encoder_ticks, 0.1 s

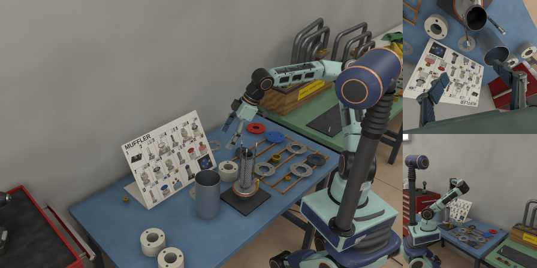R joints 34 50 106 110 -53 63 12, 395 335 308, 16 41 -90, -94 34 -1, 110. Torso joints 283. Base. Camera -637 945 1144, 74 -36 -57, -44 -90 0
2434,2617,3249,3299,1440,2764,2189,110,283,0,0,2048

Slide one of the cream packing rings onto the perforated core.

2426,2624,3217,3319,1413,2720,2205,110,283,0,0,2048
